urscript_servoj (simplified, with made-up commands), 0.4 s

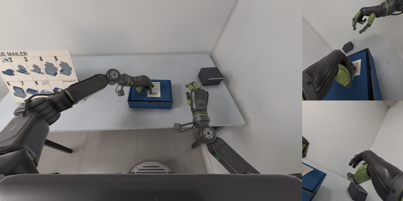R joints -9 35 -29 126 109 40 -88, 461 -183 979, 89 5 -46, 46 -3 89, 23, tips 15 28 124, 24 66 126, 6 65 125, -10 40 66, -22 39 59. L joints 58 32 -74 79 117 -39 -57, 515 7 895, 1 -42 -91, -26 88 -41, 0, tips 21 -45 80, 17 -49 125, 6 -43 75, -10 -40 66, -23 -38 60. Torso joints 460. Base. Head 0 55. Camera 94 0 1418, 57 0 -82, 0 -100 0
right: servoj([-0.1554, 0.6108, -0.5118, 2.1956, 1.9074, 0.6998, -1.5395])
right: rq_move(195)
right: set_thumb([0.015, 0.028, 0.124])
right: set_index([0.024, 0.066, 0.126])
right: set_middle([0.006, 0.065, 0.125])
right: set_ring([-0.010, 0.040, 0.066])
right: set_little([-0.022, 0.039, 0.059])
left: servoj([1.0154, 0.5641, -1.2999, 1.3727, 2.0442, -0.6809, -1.0021])
left: rq_move(255)
left: set_thumb([0.021, -0.045, 0.080])
left: set_index([0.017, -0.049, 0.125])
left: set_middle([0.006, -0.043, 0.075])
left: set_ring([-0.010, -0.040, 0.066])
left: set_little([-0.023, -0.038, 0.060])
set_torso([0.460])
set_base([0.000, 0.000, 0.0000])
set_head([0.0003, 0.9615])

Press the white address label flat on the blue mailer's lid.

right: servoj([-0.1534, 0.6103, -0.5121, 2.1936, 1.9087, 0.6992, -1.5396])
right: set_index([0.024, 0.065, 0.126])
right: set_little([-0.021, 0.039, 0.059])
left: servoj([0.9904, 0.5505, -1.2858, 1.3395, 2.0525, -0.6911, -1.0413])
left: set_thumb([0.020, -0.044, 0.081])
left: set_index([0.017, -0.047, 0.125])
left: set_little([-0.022, -0.039, 0.061])
